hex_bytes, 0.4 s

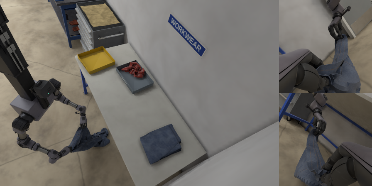R -475 2058 584, 24 93 28, 61 -37 70, 0, tips 12 42 123, 21 50 126, 5 57 124, -11 51 123, -29 50 109. L -379 2057 866, 6 93 -36, -15 37 92, 0, tips 12 -50 122, 22 -64 125, 5 -65 126, -12 -57 121, -30 -58 109. Base. Camera 2415, 13 81 57, 99 -16 0

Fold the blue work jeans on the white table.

8048B0649800800800FFF8008008008008008008008008008008008008008008007FF74E63A800800800FFF800800800800800800800800800800800800800800800800800800
